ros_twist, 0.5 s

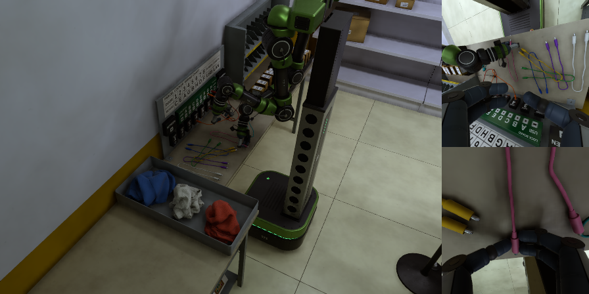R 235 149 0, -17 -2 -99, -1 -100 2, 9, tips 0 -14 128, 12 13 130, -12 12 131. L 299 322 314, 10 -46 -88, 25 87 -43, 22, tips 0 20 129, 12 -19 130, -12 -19 131. Base. Camera -428 1687 1490, 35 -66 -67, -88 -48 1

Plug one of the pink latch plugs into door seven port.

right_twist: {linear: {x: 0.000, y: 0.000, z: 0.000}, angular: {x: 0.00, y: 0.00, z: 0.00}}
right_gripper: {position: 0.000}
right_thumb: {thumb_x: 0.000, thumb_y: 0.018, thumb_z: -0.014}
right_index: {index_x: 0.000, index_y: -0.013, index_z: -0.009}
right_middle: {middle_x: 0.000, middle_y: -0.015, middle_z: -0.010}
left_twist: {linear: {x: 0.000, y: 0.000, z: 0.000}, angular: {x: 0.00, y: 0.00, z: 0.00}}
left_gripper: {position: 0.022}
left_thumb: {thumb_x: 0.000, thumb_y: 0.000, thumb_z: 0.000}
left_index: {index_x: 0.000, index_y: 0.000, index_z: 0.000}
left_middle: {middle_x: 0.000, middle_y: 0.000, middle_z: 0.000}
cmd_vel: {linear: {x: 0.000, y: 0.000}, angular: {z: 0.000}}
